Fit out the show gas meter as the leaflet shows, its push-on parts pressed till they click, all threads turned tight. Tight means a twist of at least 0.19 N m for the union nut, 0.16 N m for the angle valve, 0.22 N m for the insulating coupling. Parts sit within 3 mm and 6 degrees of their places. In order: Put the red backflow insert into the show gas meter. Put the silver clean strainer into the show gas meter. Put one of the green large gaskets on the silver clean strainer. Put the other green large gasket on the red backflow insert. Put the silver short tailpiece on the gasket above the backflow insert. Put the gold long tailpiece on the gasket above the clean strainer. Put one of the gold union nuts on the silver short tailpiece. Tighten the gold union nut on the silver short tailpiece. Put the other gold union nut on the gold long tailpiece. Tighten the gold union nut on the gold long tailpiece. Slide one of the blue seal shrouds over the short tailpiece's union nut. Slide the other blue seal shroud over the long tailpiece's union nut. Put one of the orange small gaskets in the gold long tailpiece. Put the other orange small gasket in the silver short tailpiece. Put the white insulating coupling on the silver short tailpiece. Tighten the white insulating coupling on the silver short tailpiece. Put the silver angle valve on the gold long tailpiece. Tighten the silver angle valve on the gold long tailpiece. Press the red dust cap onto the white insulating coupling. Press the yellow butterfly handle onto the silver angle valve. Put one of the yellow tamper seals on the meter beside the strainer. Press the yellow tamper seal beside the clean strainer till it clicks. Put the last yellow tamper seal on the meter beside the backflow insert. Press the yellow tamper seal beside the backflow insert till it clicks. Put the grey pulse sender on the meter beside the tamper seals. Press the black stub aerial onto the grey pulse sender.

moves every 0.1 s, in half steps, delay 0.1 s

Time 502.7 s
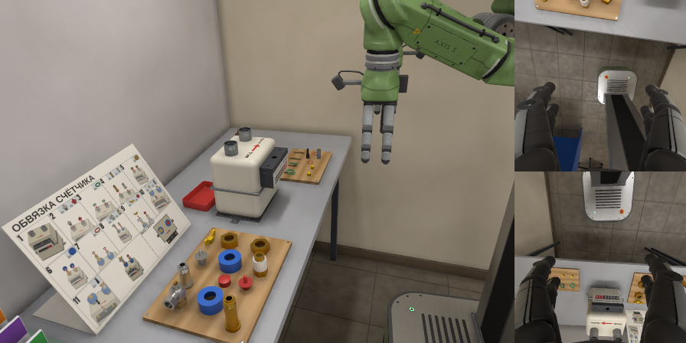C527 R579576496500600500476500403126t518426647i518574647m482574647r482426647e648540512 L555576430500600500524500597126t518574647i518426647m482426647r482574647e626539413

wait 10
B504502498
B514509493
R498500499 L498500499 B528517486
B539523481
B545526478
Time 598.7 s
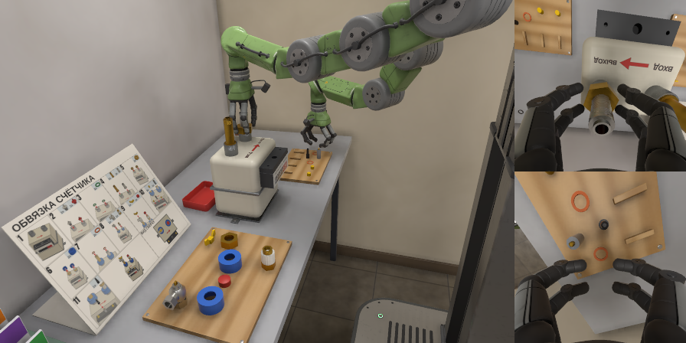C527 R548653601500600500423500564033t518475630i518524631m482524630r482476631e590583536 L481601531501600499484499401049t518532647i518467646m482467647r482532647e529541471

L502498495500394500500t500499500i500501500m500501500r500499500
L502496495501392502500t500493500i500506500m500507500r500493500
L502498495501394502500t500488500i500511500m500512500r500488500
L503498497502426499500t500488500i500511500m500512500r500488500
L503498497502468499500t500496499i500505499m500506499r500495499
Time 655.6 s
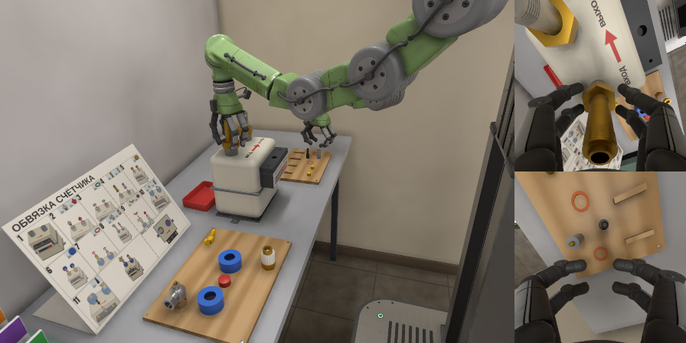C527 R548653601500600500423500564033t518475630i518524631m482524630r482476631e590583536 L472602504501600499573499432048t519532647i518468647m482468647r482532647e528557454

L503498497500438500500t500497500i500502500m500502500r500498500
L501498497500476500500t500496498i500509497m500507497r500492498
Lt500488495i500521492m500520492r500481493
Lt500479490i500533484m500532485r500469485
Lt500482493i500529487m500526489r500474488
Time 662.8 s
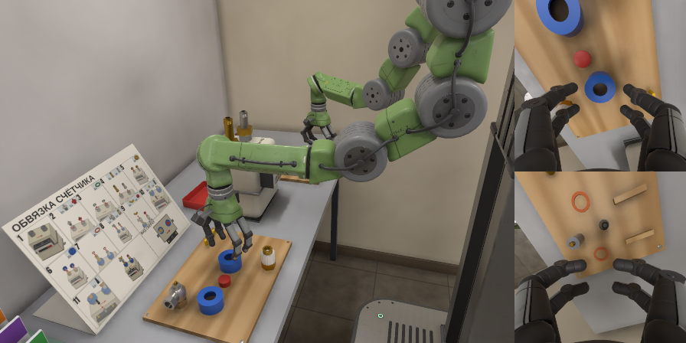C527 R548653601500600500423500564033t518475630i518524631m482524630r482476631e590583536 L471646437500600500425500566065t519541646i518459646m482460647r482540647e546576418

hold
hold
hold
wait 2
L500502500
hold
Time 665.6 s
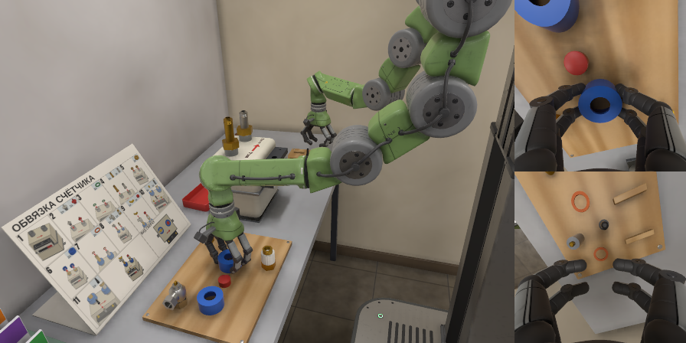C527 R548653601500600500423500564033t518475630i518524631m482524630r482476631e590583536 L471656437501600500423501564040t519528646i518472646m482471646r482529646e544578418

L503430507
L506412515
L508402525
L510402535
L512402545
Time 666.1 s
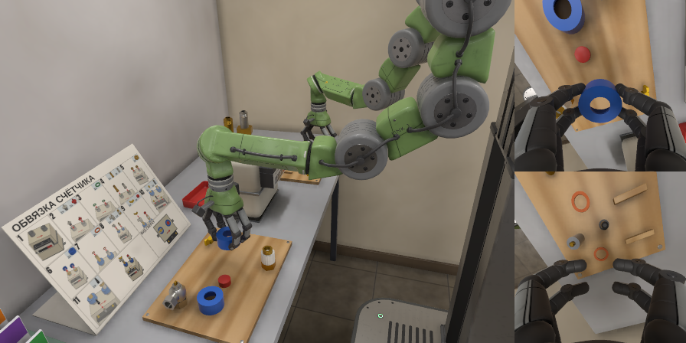C527 R548653601500600500423500564033t518475630i518524631m482524630r482476631e590583536 L472637440500600500423500564040t519528646i518472646m482471646r482529646e547574419

Re500500500 L512404551e491458521
L515410557e488458524
Re498498501 L517414562e487456527
L517416569
L519420572
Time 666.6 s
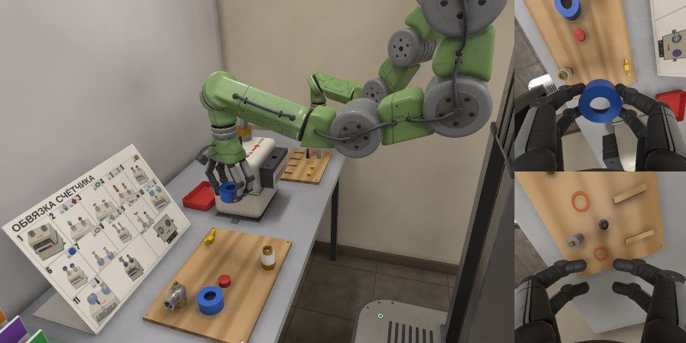C527 R548653601500600500423500564033t518475630i518524631m482524630r482476631e590583536 L475612454500600500423500564040t519528646i518472646m482471646r482529646e545564424

L518422575
L516426576500500500500
L516430580
Re498500501 L517434584e484440545
Re497500499 L517438584e487434547
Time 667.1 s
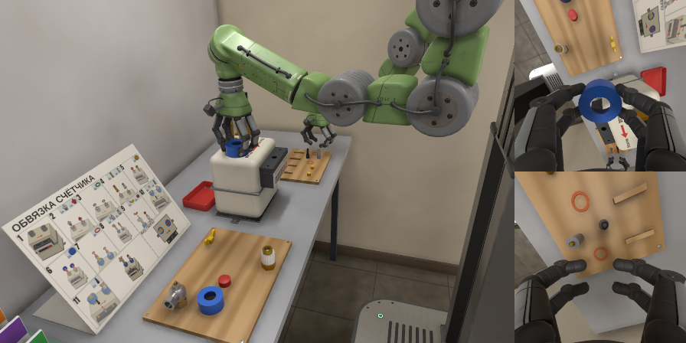C527 R548653601500600500423500564033t518475630i518524631m482524630r482476631e590583536 L480592476500600499423500564040t519528646i518472646m482471646r482529646e541552435

L518442586e483442553
L518446590e481454558
L515452593e478458563
L512460597e477462566
L508470598e481462569
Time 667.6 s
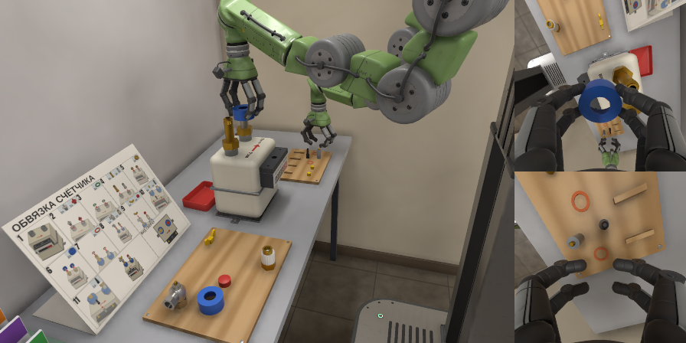C527 R548653601500600500423500564033t518475630i518524631m482524630r482476631e590583536 L484577501500600499423501564040t519528646i518472646m482471646r482529646e537536450

Re499500503 L504486594e478472567
L497502588
L489522572
L483540553
L482552529
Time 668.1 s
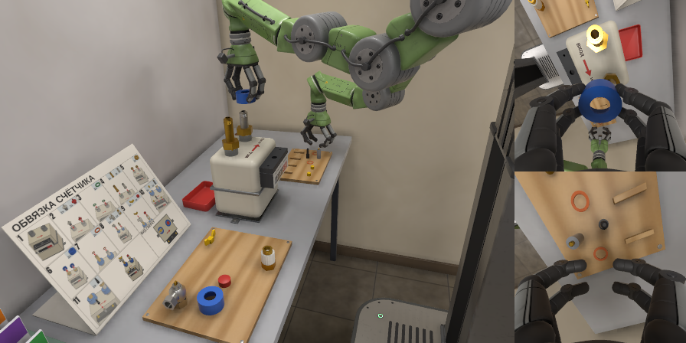C527 R548653601500600500423500564033t518475630i518524631m482524630r482476631e590583536 L484576526501600498423502564040t519528646i518472646m482471646r482529646e531528467

L485558511
L492554501
L497542497
L500524496
L500508496
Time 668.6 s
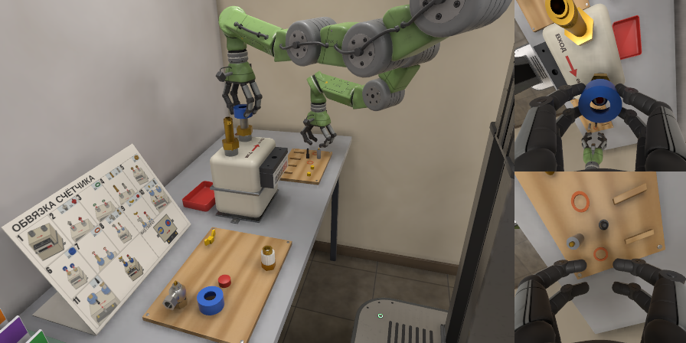C527 R548653601500600500423500564033t518475630i518524631m482524630r482476631e590583536 L481589531501600499423501564040t519528646i518472646m482471646r482529646e529532471

hold
hold
hold
L502498495
Li501533488m501534487r501466487
L504498494
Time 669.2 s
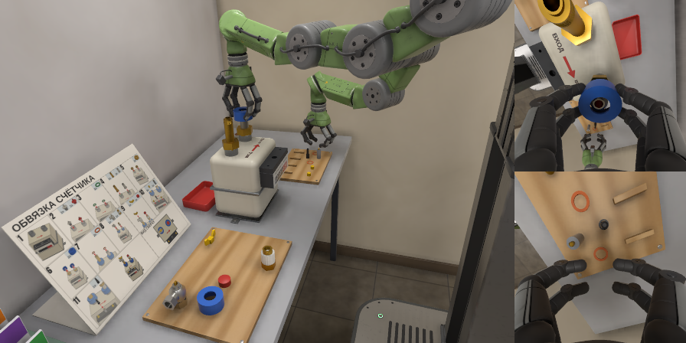C527 R548653601500600500423500564033t518475630i518524631m482524630r482476631e590583536 L481591531500600500423500564040t519528646i518472646m482471646r482529646e529533470

L504500494
hold
L502500495
L502504495
L502506495
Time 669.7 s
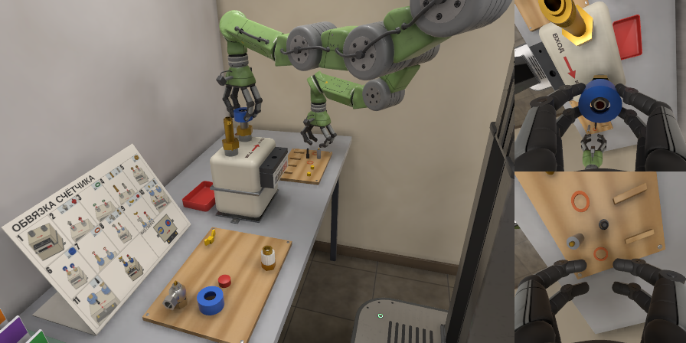C527 R548653601500600500423500564033t518475630i518524631m482524630r482476631e590583536 L481591530500600500423500564040t519528646i518472646m482471646r482529646e530534470

L502508495
L503508497
L501508497
L501508497
L502508495
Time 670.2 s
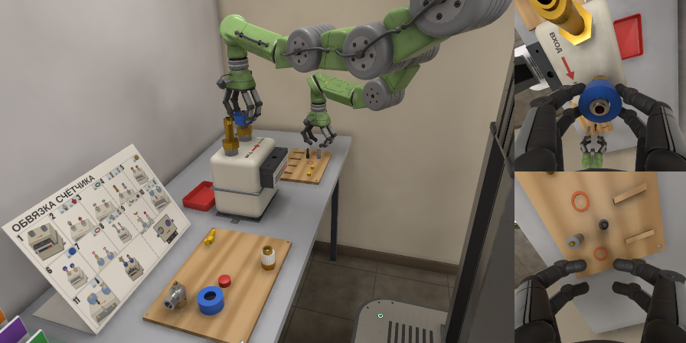C527 R548653601500600500423500564033t518475630i518524631m482524630r482476631e590583536 L481594530500600499423500564040t519528646i518472646m482471646r482529646e529535470

L502508495
L502508495
L503508497
L503508497
L503508497
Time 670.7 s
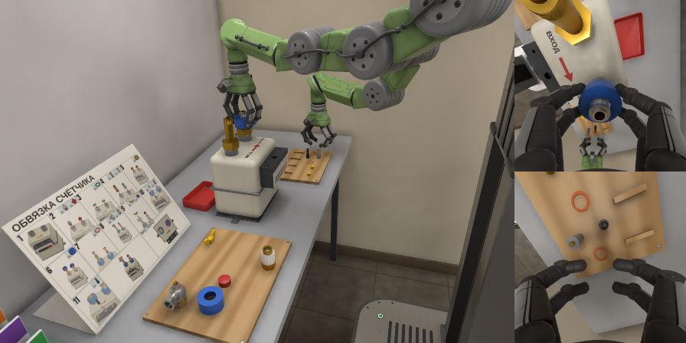C527 R548653601500600500423500564033t518475630i518524631m482524630r482476631e590583536 L481597530500600500423500564040t519528646i518472646m482471646r482529646e530536470

L500508496
L500508496
L502508495
L503508497
L503510497
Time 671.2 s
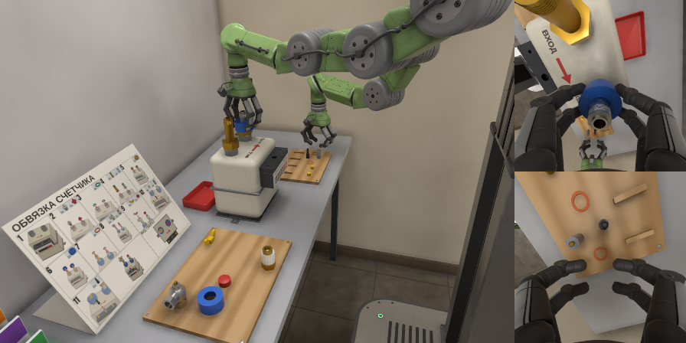C527 R548653601500600500423500564033t518475630i518524631m482524630r482476631e590583536 L480600530500600500423500564040t519528646i518472646m482471646r482529646e529537470

L503508497
L502508495
L502508495
L502508495i501533488m501534487r501466487
L503508497i501533488m501534487r501466487
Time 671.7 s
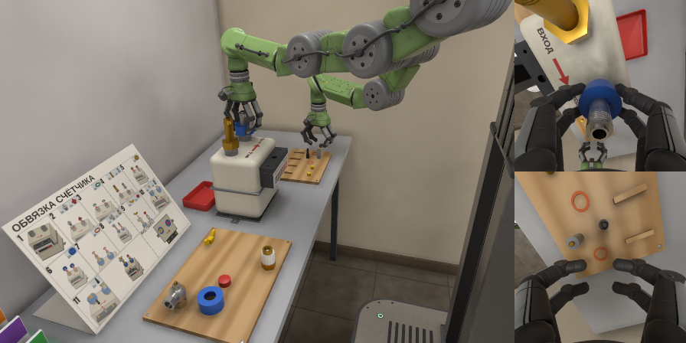C527 R548653601500600500423500564033t518475630i518524631m482524630r482476631e590583536 L480603530500600499423500564040t519528646i518472646m482471646r482529646e529538470

L501508497i501533488m501534487r501466487
L503506497i501533487m501534486r501466487
L502502495i501533487m501534486r501466487
Li501533487m501534486r501466487
Li501533488m501534487r501466487
Li501533488m501534487r501466487
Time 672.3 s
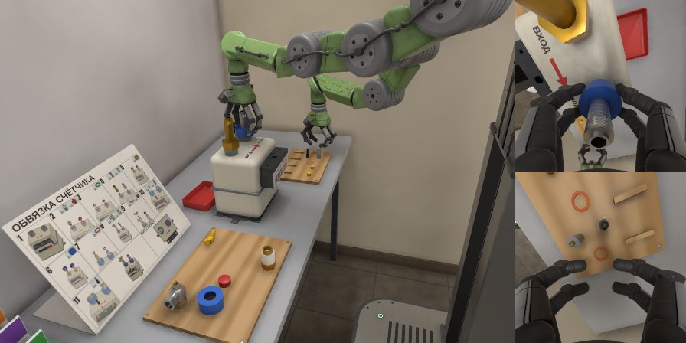C527 R548653601500600500423500564033t518475630i518524631m482524630r482476631e590583536 L480604530500600500423500564042t519529646i518471646m482471646r482530646e529538470

Lt500488496i501517495m501518495r501482495
L502498495t500501500i500501500m500501500r500499500
Li500499500m500499500r500501500
Lt500501500i500499500m500499500r500501500
Lt500501500i500499500m500499500r500501500
Lt500502500i500498500m500498500r500502500
L503486497t500506500i500494500m500494500r500506500
L503466497t499511500i500489500m500489500r500511500
L505442496500500500500t499508500i500491500m500491500r500509500
L508424492i500495500m500495500r500505500
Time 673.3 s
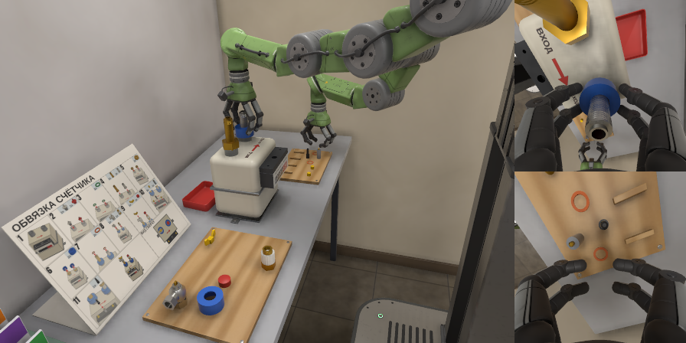C527 R548653601500600500423500564033t518475630i518524631m482524630r482476631e590583536 L480601530500600500423500564056t519536646i518464646m482464646r482536646e529537470

L513414484t500501500
L517414469
L517424447499504498500t500500501
L513440427497506499500
L506460411497506499500
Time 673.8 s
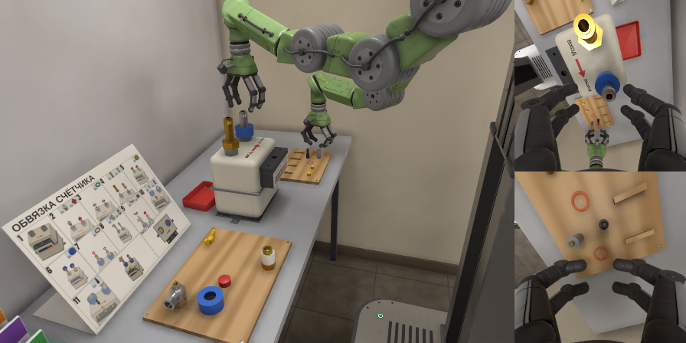C527 R548653601500600500423500564033t518475630i518524631m482524630r482476631e590583536 L483580524499600500424499565065t518541646i518459646m482459646r482541646e532534466

Re495498504 L499480397499508498500e515494436
L494498390499508498500
L491510389497508497500
L488520392497508497500
L486530393497508499500
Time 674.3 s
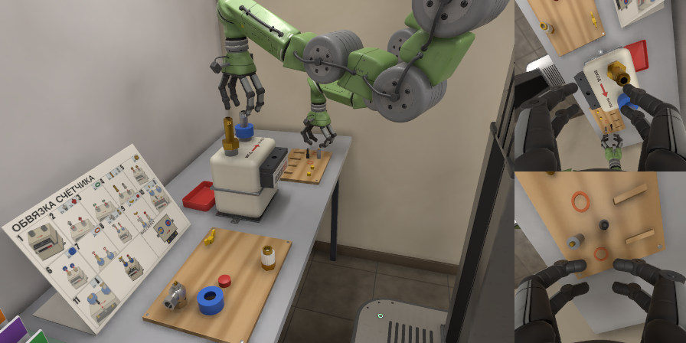C527 R548653601500600500423500564033t518475630i518524631m482524630r482476631e590583536 L482576498499600501429499570065t518540647i518459646m482459646r482541646e537536447

L484536394497508499500
L483538395497508499500
L481542397497508499500
L483546401497508499500
L481550402498508501500
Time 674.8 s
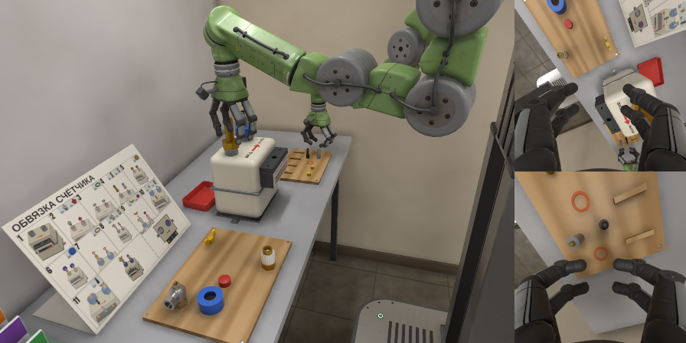C527 R548653601500600500423500564033t518475630i518524631m482524630r482476631e590583536 L478586470500600500434500575065t518540647i518459646m482459646r482541646e542544432

L482552404500508500500
L483554407500506500500
L482556408498506501500
L482558410498508501500
L481560413500508500500
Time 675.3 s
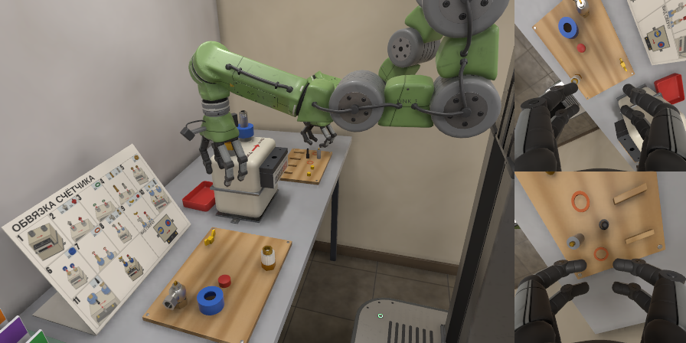C527 R548653601500600500423500564033t518475630i518524631m482524630r482476631e590583536 L472600445500600500439500579065t518540647i518459646m482459646r482541646e544552421

L481564413500508500500
L482566414498508501500
L484568418499506503500
L483572423499506503500
L483576427501508502500
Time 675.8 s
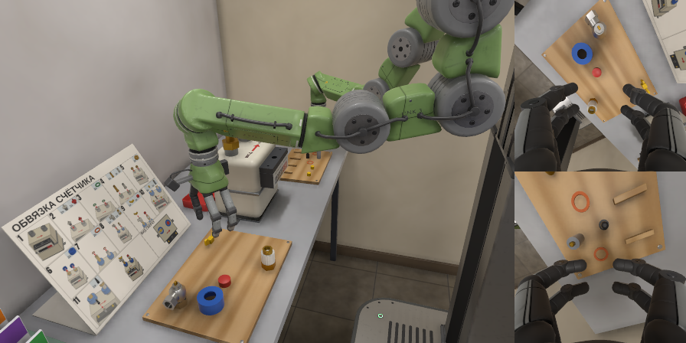C527 R548653601500600500423500564033t518475630i518524631m482524630r482476631e590583536 L467618422501600500445500584065t518540647i518459646m482459646r482541646e544559413

L485582433501508502500
L487582443
L491578456
L494564474499500503500
L497550488
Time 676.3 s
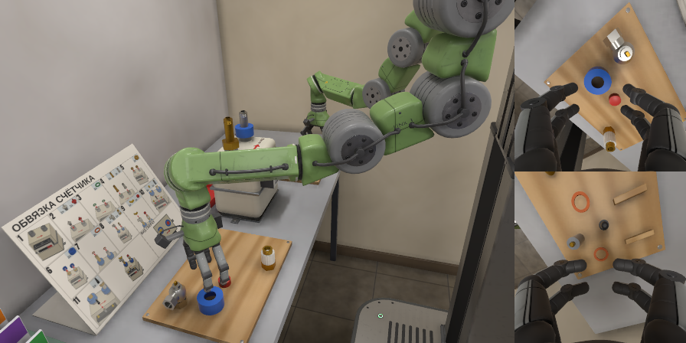C527 R548653601500600500423500564033t518475630i518524631m482524630r482476631e590583536 L463640406501600501449500586065t518540647i518459646m482459646r482541646e539566408

L500532496
L502512499
hold
hold
hold
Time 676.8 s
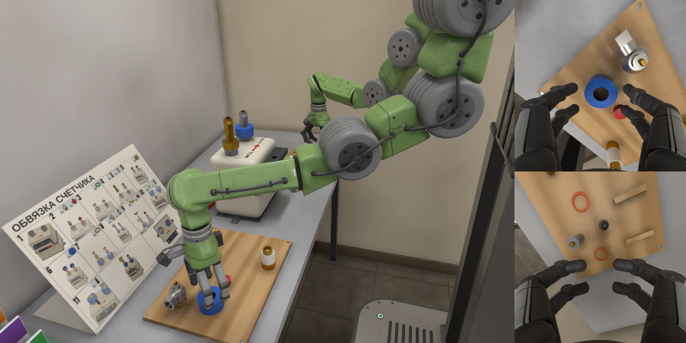C527 R548653601500600500423500564033t518475630i518524631m482524630r482476631e590583536 L463648404500600500449500586065t518540647i518459646m482459646r482541646e538568407

L503518501
L503536501
L503536501
L500526500t500497500i500503501m500503501r500497501
L502518499t500492500i500509501m500509501r500492501
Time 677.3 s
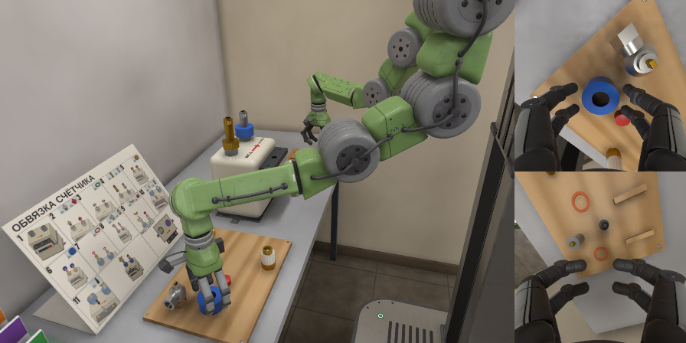C527 R548653601500600500423500564033t518475630i518524631m482524630r482476631e590583536 L463653404500600500449500586065t518540647i518459646m482459646r482541646e537570408

L502512499t500488500i500512500m500512500r500488500
Lt500489500i500512500m500512500r500488500
Lt500496499i500506499m500506499r500494499
Lt500489497i500516496m500517496r500484496
Lt500480493i500529490m500530490r500471490
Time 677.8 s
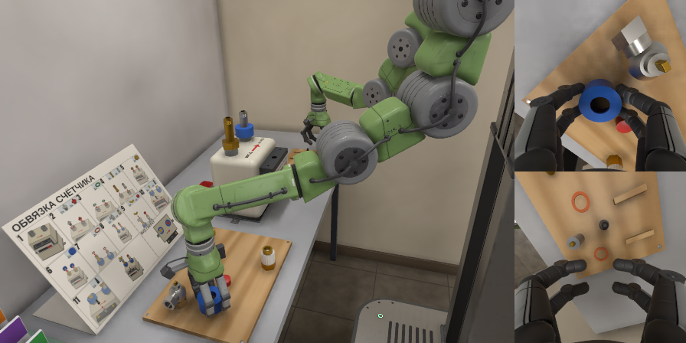C527 R548653601500600500423500564033t518475630i518524631m482524630r482476631e590583536 L463657405500600500449500586045t518530647i518470647m482469647r482531647e536570408

Lt500474490i500535485m500536485r500465485
Lt500475491i500534486r500466486
Lm500534486
Lt499477492
L502496499
L502478499
L502456506
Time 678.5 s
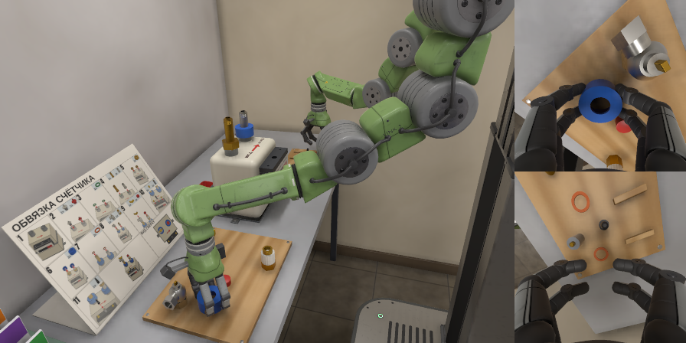C527 R548653601500600500423500564033t518475630i518524631m482524630r482476631e590583536 L463656405500600500449500586040t519528646i518472646m482471646r482529646e537570408

L503434523
L506418541
L506412556
L506414567
L507416575
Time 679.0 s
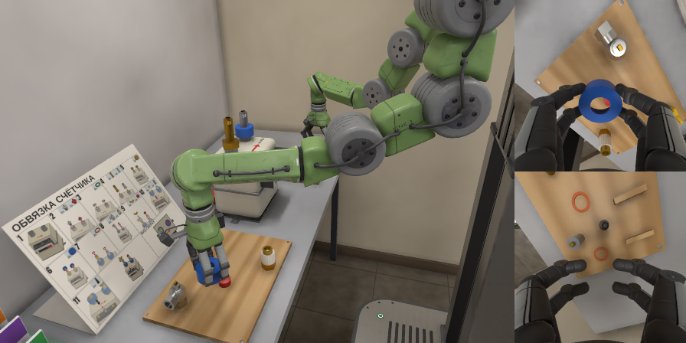C527 R548653601500600500423500564033t518475630i518524631m482524630r482476631e590583536 L464638413499600500449500586040t519528646i518472646m482471646r482529646e541567410

L509420579
L509422579
L509424580
L508424583
L508428583
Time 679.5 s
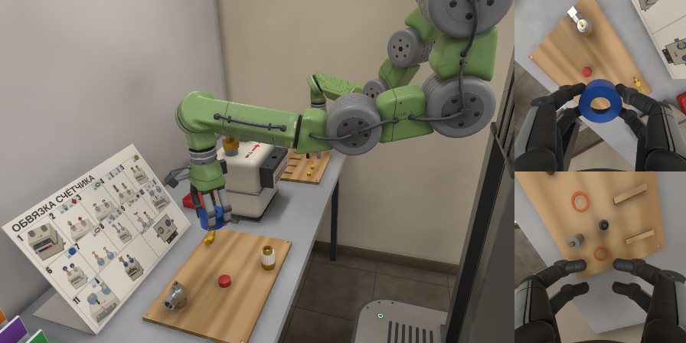C527 R548653601500600500423500564033t518475630i518524631m482524630r482476631e590583536 L465617434499600500449500586040t519528646i518472646m482471646r482529646e541560417

L507430586
L508430588
L510432587
L510434587
L511436589
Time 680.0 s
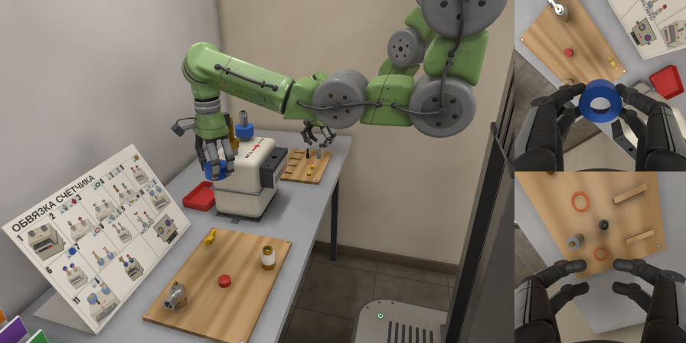C527 R548653601500600500423500564033t518475630i518524631m482524630r482476631e590583536 L467598458500600500449500586040t519528646i518472646m482471646r482529646e537550427

L509438589
L510440591
L510442591
L511448595
L510456593
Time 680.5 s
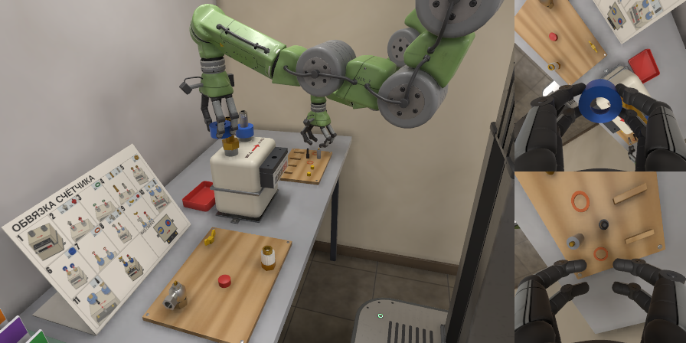C527 R548653601500600500423500564033t518475630i518524631m482524630r482476631e590583536 L470582483500600500449501586040t519528646i518472646m482471646r482529646e532538441

L508472583
L507492564
L504520537
L502540516
L502546504
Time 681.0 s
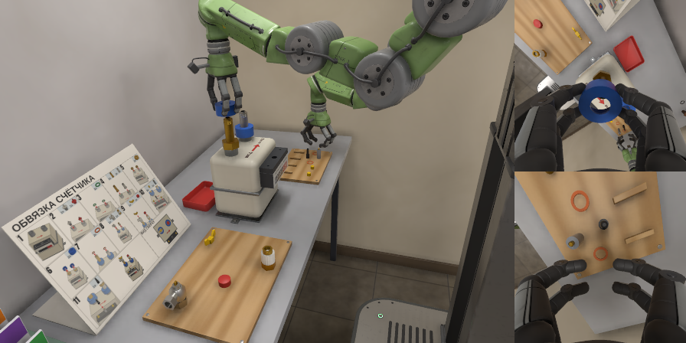C527 R548653601500600500423500564033t518475630i518524631m482524630r482476631e590583536 L471577503501600499449501586040t519528646i518472646m482471646r482529646e528532454

L503540497
L502524495
hold
hold
hold
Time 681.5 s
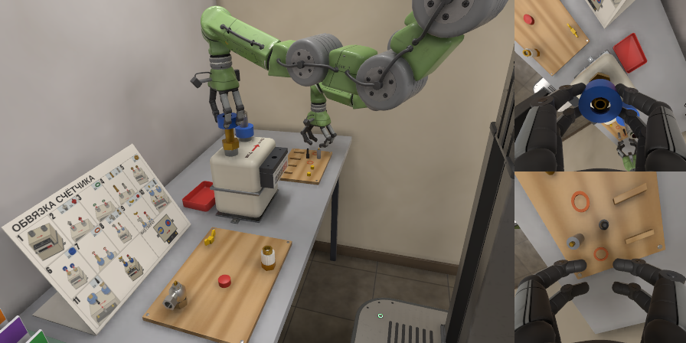C527 R548653601500600500423500564033t518475630i518524631m482524630r482476631e590583536 L471586504500600500449500586040t519528646i518472646m482471646r482529646e528538454

hold
hold
L502498495
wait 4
L501500497
L501504497
L501506497
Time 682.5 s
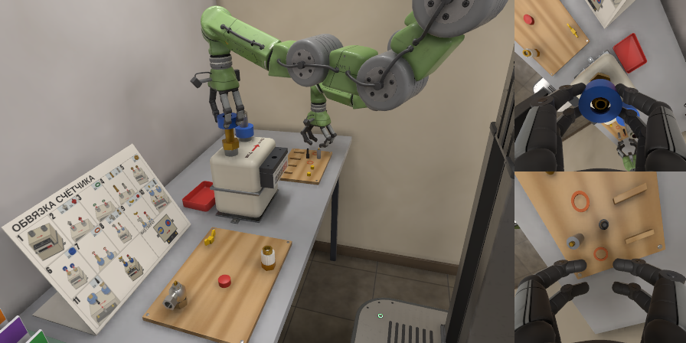C527 R548653601500600500423500564033t518475630i518524631m482524630r482476631e590583536 L471586504500600500449500586040t519528646i518472646m482471646r482529646e528538454

L503508497
L503508497i501533486m501534486r501467487
L503508497i501533486m501534486r501467487
L503512497i501533486m501534486r501467487
L501516497i501533486m501534486r501467487
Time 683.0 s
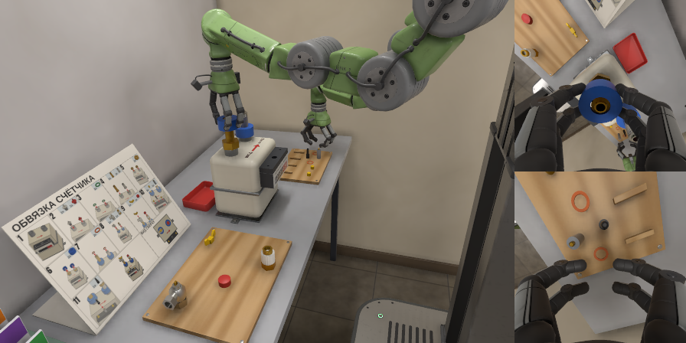C527 R549653601500600500423500564033t518475630i518524631m482524630r482476631e590583536 L471588504500600500449500586040t519528646i518472646m482472646r482529646e529539453

L501498497500500500500i501533486m501534486r501467487
L500498496i501533486m501534486r501467487
Li501533486m501534486r501467487
Li501533486m501534486r501467487
Li501533486m501534486r501467487
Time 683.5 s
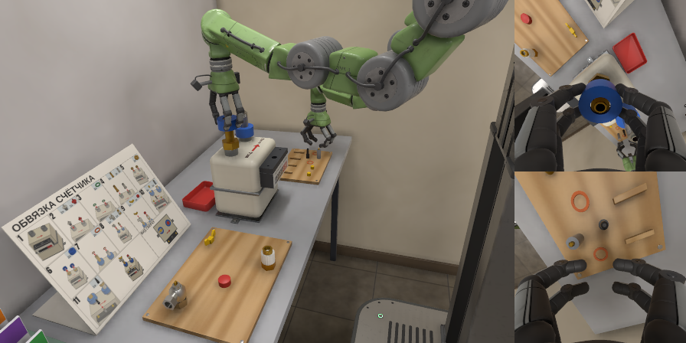C527 R548653601500600500423500564033t518475630i518524631m482524630r482476631e590583536 L471588504500600501449499586040t519528646i518472646m482472646r482529646e528539453

Li501533486m501534486r501467487
Li501533486m501534486r501467487
L503496497i501533486m501534486r502467487
L503492497i502533486m502534486r502467487
L503490497i502533486m502534486r502467487
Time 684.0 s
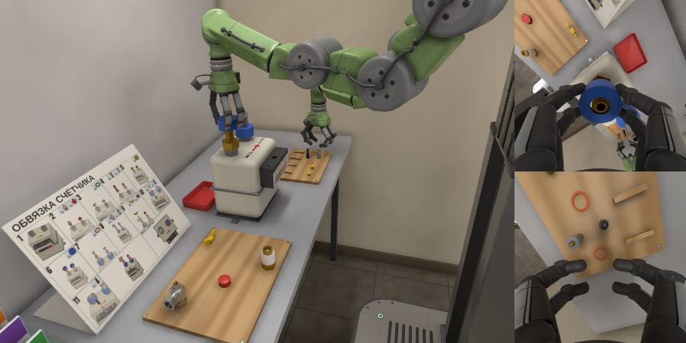C527 R548653601500600500423500564033t518475630i518524631m482524630r482476631e590583536 L471587504500600500449500586040t519528646i518472646m482472646r482529646e529539453

L501494497498500501500i502533486m502534486r502467487
Li502533486m502534486r502467487
L501498497500500500500i502533486m502534486r502467487
Li502533486m502534486r502467487
Li502533486m502534486r502467487
L501500497i502533486m502534486r502467487
L501504497i502533486m502534486r502467487
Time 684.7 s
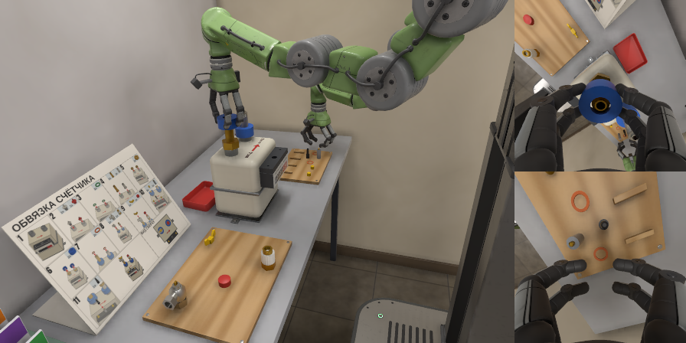C527 R548653601500600500423500564033t518475630i518524631m482524630r482476631e590583536 L471587504500600500449500586040t519528646i518472646m482472646r482529646e529538454

L503504497i502533486m502534486r502467487
L503504497i502533486m502534486r502467487
L501506497i502533486m502534486r502467487
L501508497i502533486m502534486r502467487
L502512495i502533486m502534486r502467487
